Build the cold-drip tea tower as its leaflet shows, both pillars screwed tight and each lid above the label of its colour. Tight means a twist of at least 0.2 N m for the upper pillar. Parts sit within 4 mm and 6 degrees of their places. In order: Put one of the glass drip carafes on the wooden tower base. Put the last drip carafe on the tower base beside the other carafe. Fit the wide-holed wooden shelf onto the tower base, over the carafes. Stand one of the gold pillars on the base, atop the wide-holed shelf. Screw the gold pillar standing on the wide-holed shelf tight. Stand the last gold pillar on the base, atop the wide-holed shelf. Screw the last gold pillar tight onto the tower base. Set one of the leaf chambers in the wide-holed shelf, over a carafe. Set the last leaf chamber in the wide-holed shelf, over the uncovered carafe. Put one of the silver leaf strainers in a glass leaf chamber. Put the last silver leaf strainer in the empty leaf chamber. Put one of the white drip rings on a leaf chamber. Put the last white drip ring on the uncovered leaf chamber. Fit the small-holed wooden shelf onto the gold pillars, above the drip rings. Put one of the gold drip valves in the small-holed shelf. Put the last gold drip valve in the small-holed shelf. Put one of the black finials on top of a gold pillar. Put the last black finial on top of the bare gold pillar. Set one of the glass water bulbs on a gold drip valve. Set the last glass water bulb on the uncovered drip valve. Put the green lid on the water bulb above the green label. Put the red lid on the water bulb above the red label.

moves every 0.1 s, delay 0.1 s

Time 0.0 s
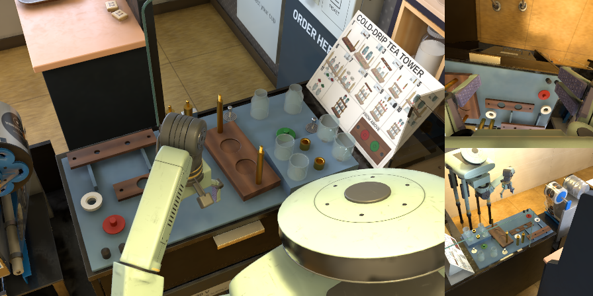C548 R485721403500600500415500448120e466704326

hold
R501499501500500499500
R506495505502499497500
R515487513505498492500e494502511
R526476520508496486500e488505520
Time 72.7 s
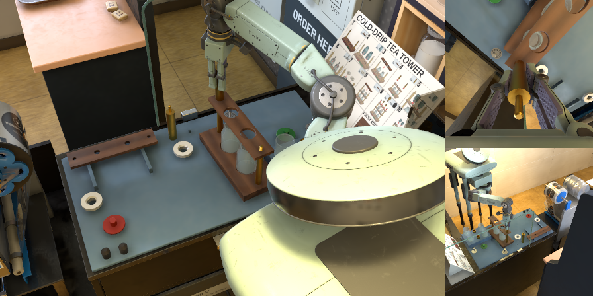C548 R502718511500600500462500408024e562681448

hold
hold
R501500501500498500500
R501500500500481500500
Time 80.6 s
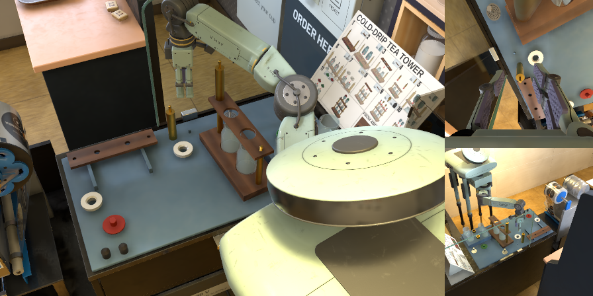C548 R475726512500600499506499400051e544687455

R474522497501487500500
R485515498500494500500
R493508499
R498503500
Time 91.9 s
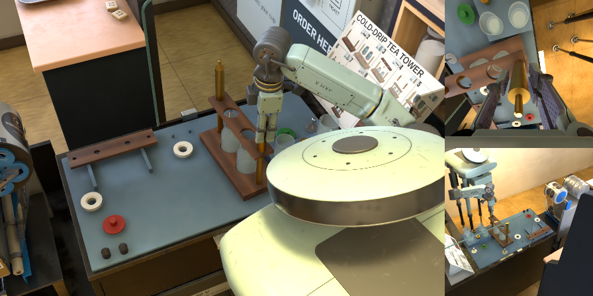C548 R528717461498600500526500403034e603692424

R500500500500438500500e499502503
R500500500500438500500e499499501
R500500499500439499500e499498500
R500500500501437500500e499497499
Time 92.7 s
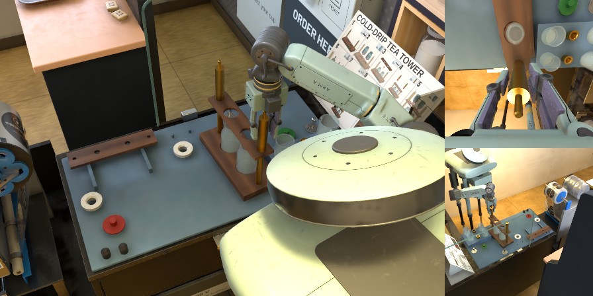C548 R528717461500600499589500545034e602692426

R500500500501438500500e500497498
R500500500501438500500e500498499
R500500500500438500500e500500500
R500501500500438499500e500500500
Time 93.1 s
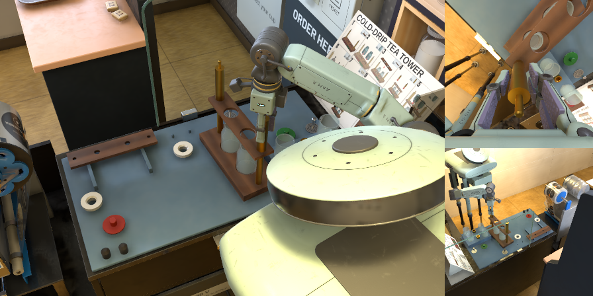C548 R528717461501600500522500598034e602692425

R500500500500438500500e500500499
R500500500500437500500e501500499
R500500500500438500500e501498497
R500500500501437500500e501498497
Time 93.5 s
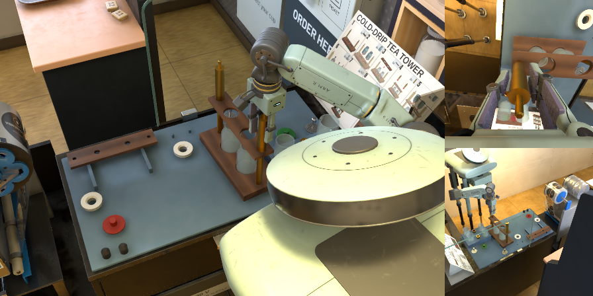C548 R528717461501600501438500578034e602692425

R500500500501438500500e501501499
R500500500500438500500e501503501
R500500500500437499500e500502501
R500500500500439500500e501500499
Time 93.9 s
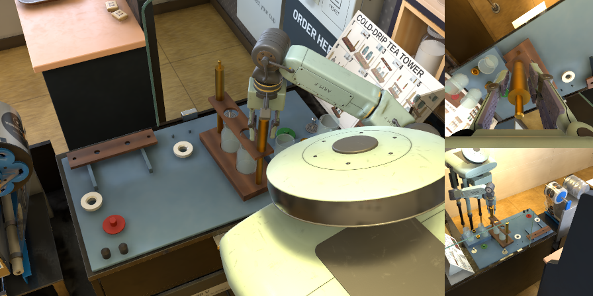C548 R528717461500600501400500500034e603692425

R500500500500439500500e499511509
R500500500500439500500e499514511
R500501501501458500500e499506505
R500500500501481500500
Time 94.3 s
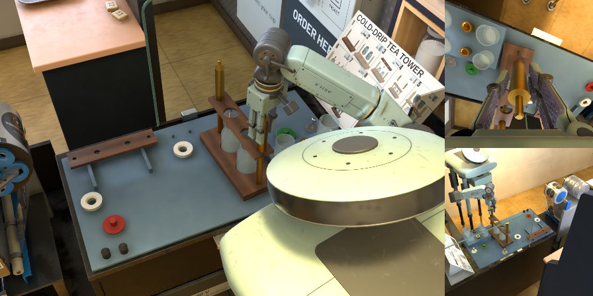C548 R528717461498600501434499425034e603696427

hold
R500500500
R500500500499500500479
hold
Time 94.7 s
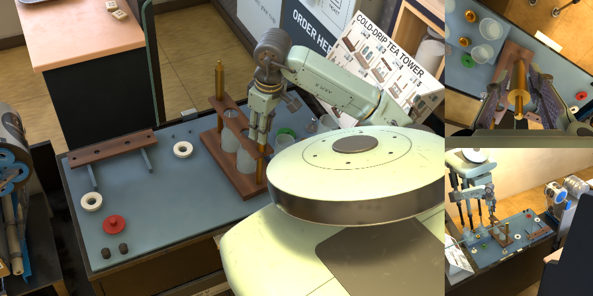C548 R528717461498600501440500420034e603696427

hold
hold
hold
hold
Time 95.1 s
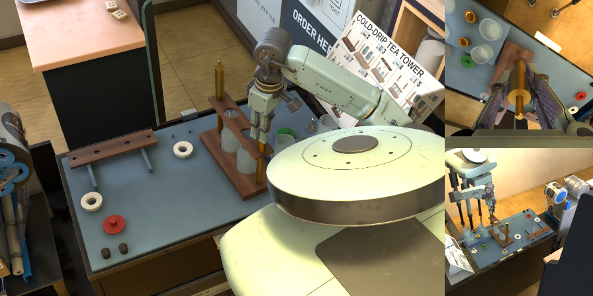C548 R528717461498600500440499420025e603696427

R499500500500502500500
R499500500500520500500
R499500500500544500500e501485488
R500500500500558500500e500490492
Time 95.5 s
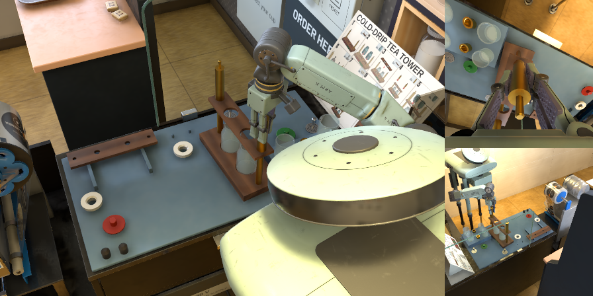C548 R528717461499600501426499433024e603694426

R500500500500561500500e499496498
R500500500500561500500e499498500
R500500500500562500500e498498501
R500500501500561500500e498499502
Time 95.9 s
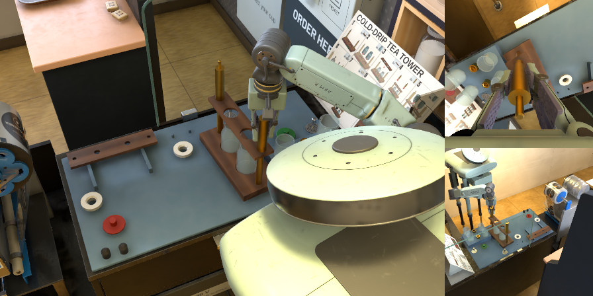C548 R528717461500600502401500515024e603691424

R500500501500561500500e498499502
R500500501500563500500e498499501
R500500501499563500500e498503504
R500500500500562501500e499504504
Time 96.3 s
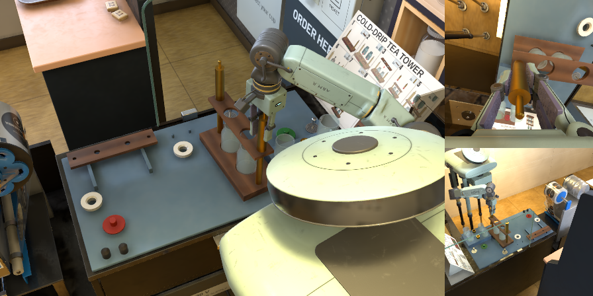C548 R528717461501600501448500586024e603691424

R500500500500562501500e500503503
R500500500500562500500e500499500
R501500500500562500500e500497498
R501500500499562500500e500498498
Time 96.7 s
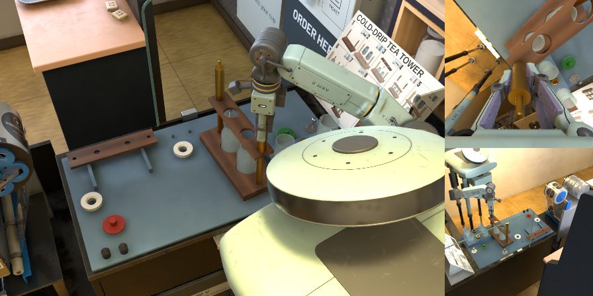C548 R528718461501600500533500594024e602692426

R501500500499563500500e500499499
R501500500500562501500e501501499
R500500500500562501500e501501499
R500500500499562501500e501502500
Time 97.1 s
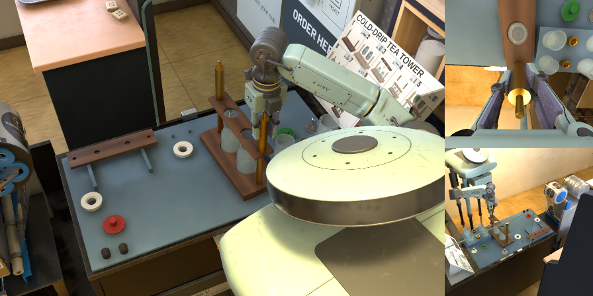C548 R528718461501600499594500533024e602691425

R500500500499561501500e501502500
R500500499500562501500e502502499
R500500499500562501500e502502499
R500500499500563501500e502502499
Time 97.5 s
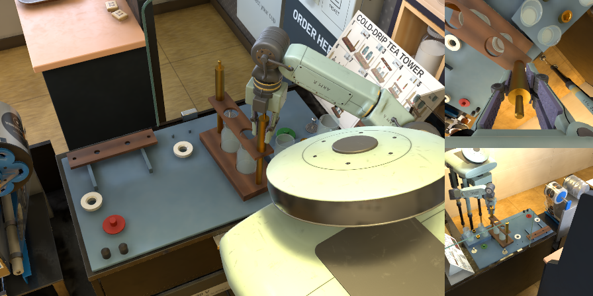C548 R528718461500600499585500448024e603691425

R500500500500561501500e502502499
R500500500500561501500e502502499
R500500500500560501500e501502500
R500500500500542501500e501503501
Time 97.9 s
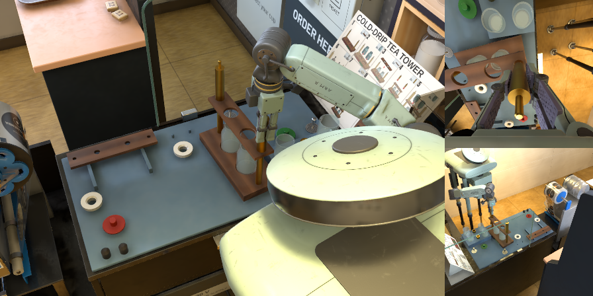C548 R528718461499600500513500401024e603692424

R500500500500518500500
hold
hold
R499500500500500500514
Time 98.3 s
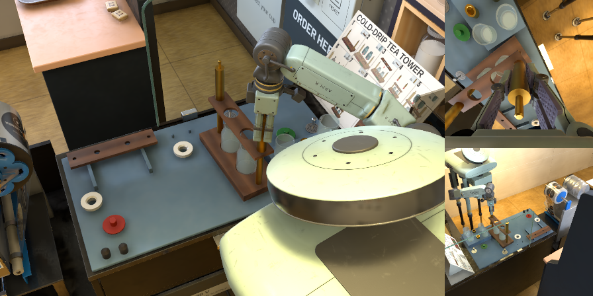C548 R528718461499600500487500401024e603692424

R499500500500500500510
hold
hold
R501500500500498500500
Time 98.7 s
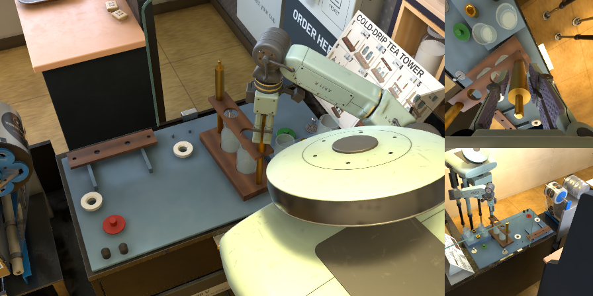C548 R528718461499600500487500401034e603692424

R500500500500480500500e500500499
R500500500500457500500e500500499
R500500500500443500500e500501501
R500500500500438500500e500502503
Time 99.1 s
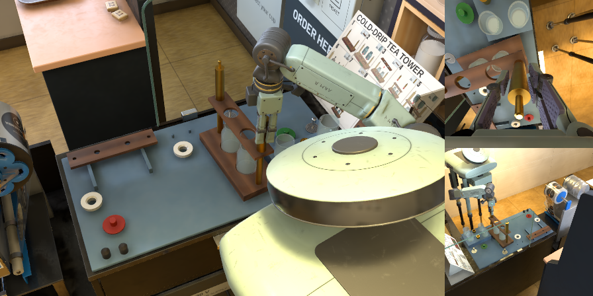C548 R528718461499600499526500403034e603692424

R500500500501438500500e499502503
R500500499501437500500e499501502
R500500499500438500500e499500501
R500500500500437500500e499498500
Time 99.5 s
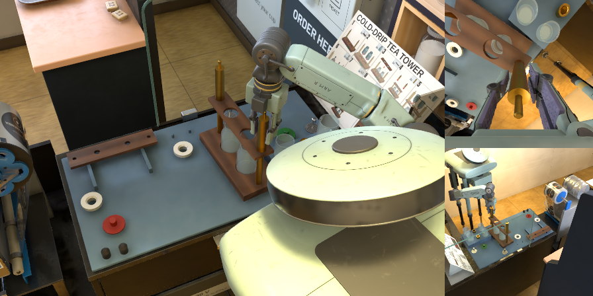C548 R528718461499600499591500460034e603693425

R500500501500438500500e499497499
R500500500501438500500e499497499
R500500500501438500500e499499500
R500500500500438500500e499500501
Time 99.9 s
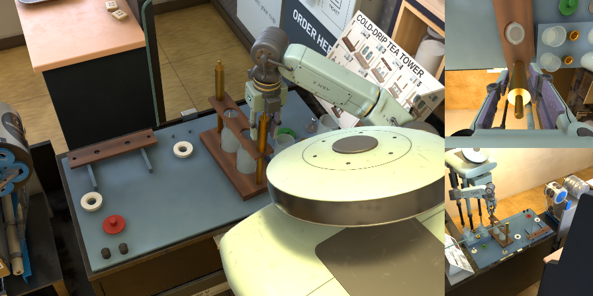C548 R528718461500600499589500546034e602692425

R500500500500439500500e499501501
R500500500500438500500e500501501
R501500500501438500500e501501500
R500500500501438500500e501500499
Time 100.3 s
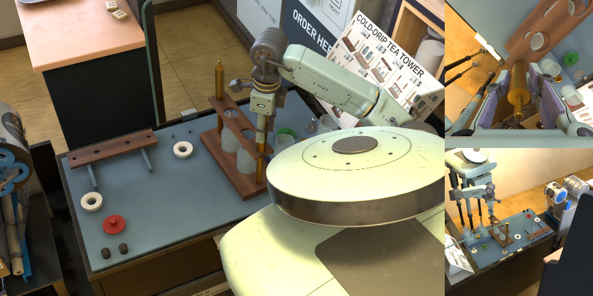C548 R528718461501600500521500598034e602692426

R500500500500438500500e501499498
R500500500500439499500e500498498
R500500500500439499500e501499498
R500500500500437500500e501501499
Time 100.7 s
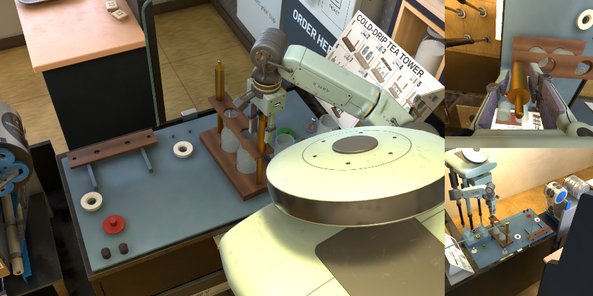C548 R528718461501600501438500579034e603692425

R500500500500437500500e501502500
R500500500500438500500e501503501
R500500500501438500500e501502500
R500500501500438500500e501500499
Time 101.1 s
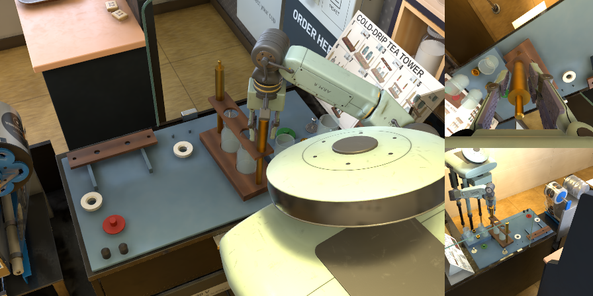C548 R528718461500600501400500500034e603693425

R500500500500439500500e499510508
R500500500500440500500e499511509
R500500500501458500500
R500500500500482500500e500501501
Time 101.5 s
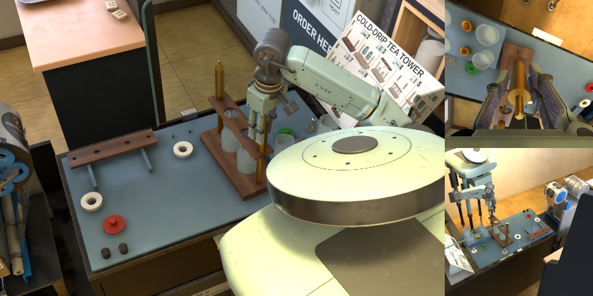C548 R528718461498600501434499425034e603696427

R500500500500496500500
R500500500
R500500500500500500479
hold
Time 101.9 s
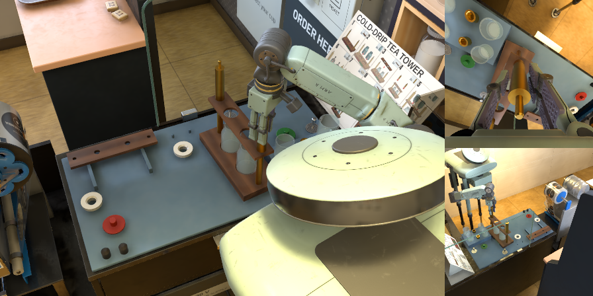C548 R528718461498600501440500420034e603696428

R500500500
hold
hold
hold
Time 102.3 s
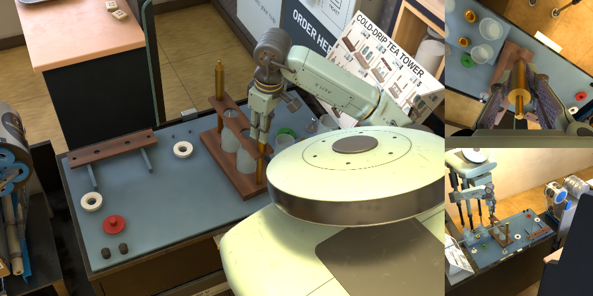C548 R528718461498600501440499420025e603696428

R500500500500502500500
R500500500500520500500
R500500500500544500500e501481485
R500500500500558500500e500485489
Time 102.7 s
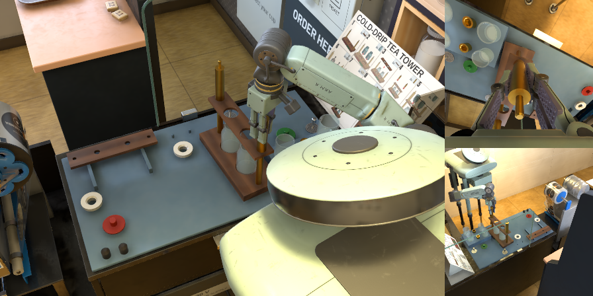C548 R528718461499600501426500433024e603695426

R500500500500562500500e499494497
R500500500500562500500e498501503
R500500500500563500500e498503504
R500500500499561500500e498502504
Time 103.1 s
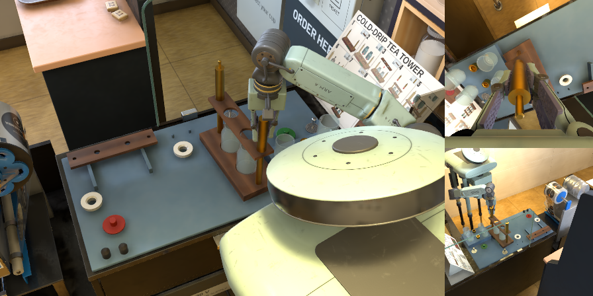C548 R528718461500600502401500514024e603691424

R500500500499562500500e499500502
R500500500500562500500e500500501
R500500500500563500500e499500501
R500500500500562500500e499501502
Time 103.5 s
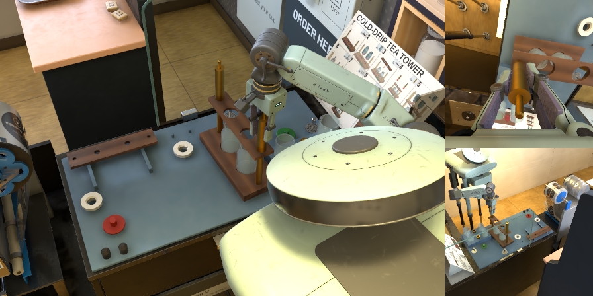C548 R528718461501600501448500586024e603692425

R500500500500562500500e499500501
R500500500500562501500e500500500
R500500500500562501500e500500500
R500500500500562500500e500501501
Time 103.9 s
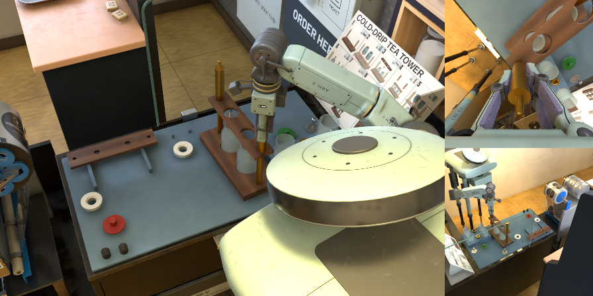C548 R528718461501600500533500594024e602692425

R500500500500563500500e500501501
R500500500500563500500e501501500
R500500500500561501500e501498497
R500500500500561501500e501498496
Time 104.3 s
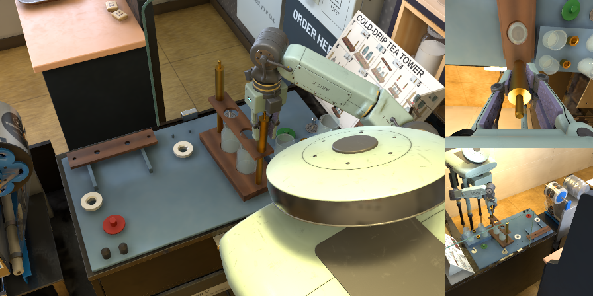C548 R528718461501600499594500533024e602692425

R500500500500562501500e501499497
R500500500499562501500e502502499
R500500500500563501500e502502499
R500500500500562501500e502502499
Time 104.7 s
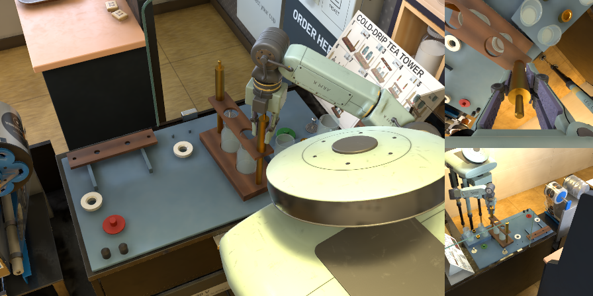C548 R528718461500600499585500447024e603691424

R500500500500561501500e502502499
R500500500500561501500e502502499
R500500500500559501500e502500498
R500500500500543500500e501499498
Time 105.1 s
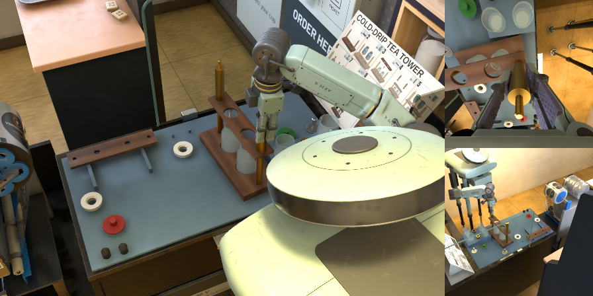C548 R528718461499600499515500401024e603691424

R500500500500519500500
R500500500500504500500
hold
R500500500500500500514
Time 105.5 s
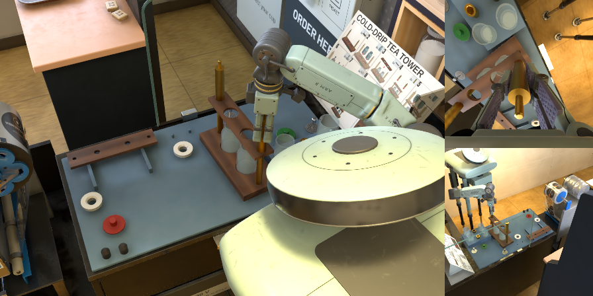C548 R528718461499600500487500401024e603691423

R500500500500500500509
hold
hold
R500500500500498500500
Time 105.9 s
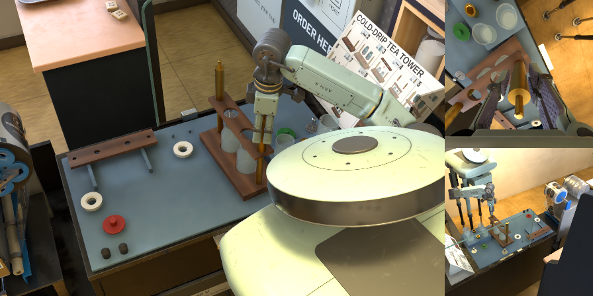C548 R528718461499600500487500401034e603691423

R500500500500480500500e500502502
R500500500500457500500e500502502
R500500500500442500500e500503503
R500500499500438500500e499503504
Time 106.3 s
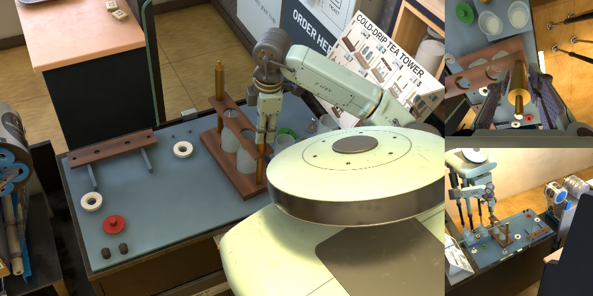C548 R528718461499600499526500404034e603692424

R500500500501438500500e499502503
R500500500501439500500e498499501
R500500500500438500500e499498499
R500500500500437500500e499497499
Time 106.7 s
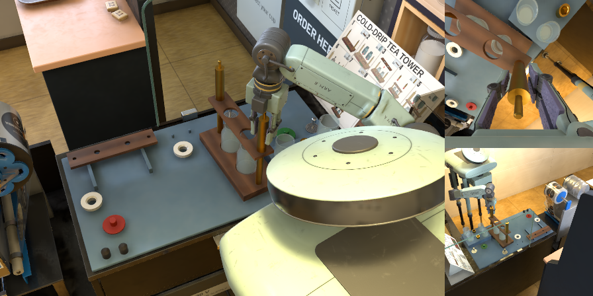C548 R528718461499600499591500459034e603692425

R500500500500437500500e499498500
R500500500501438500500e499500501
R500500500500438500500e499501502
R500500500500437500500e499501502
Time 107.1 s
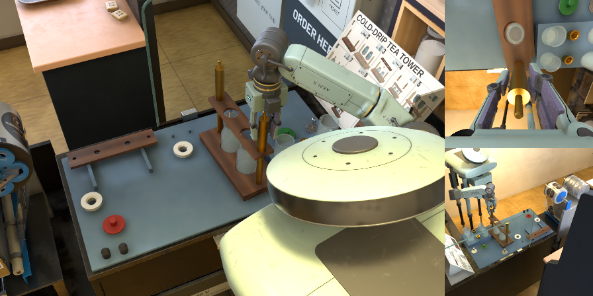C548 R528718461500600499589500546034e603692425

R500500500500439500500e500500500
R500500500501439500500e500499499
R500500500501437500500e501498498
R500500500500438500500e501499498
